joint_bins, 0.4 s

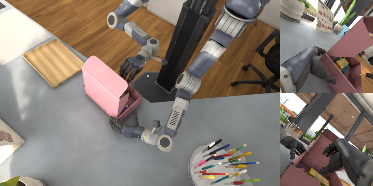R joints 45 31 -120 111 -63 -74 86, 455 -2 899, 79 8 -60, 60 8 80, 46, tips 8 -4 124, 22 58 126, 2 57 127, -14 56 123, -27 57 108. L joints 4 43 22 35 58 -91 -28, 564 79 803, -42 -84 -34, -89 45 0, 96, tips 15 12 123, 21 -104 125, 4 -106 125, -12 -107 122, -28 -104 102. Torso joints 531. Base. Camera 807 282 1554, -45 -26 -86, -65 75 11

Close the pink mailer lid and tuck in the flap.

123 121 141 138 139 125 108 122 132 139 129 127 138 128 129 139 127 129 139 128 127 140 129 128 128 128 128 128 128 128 255 128 128 128 128 128 128 128 128 128 128 128 128 128 128 128 128 128 128 128
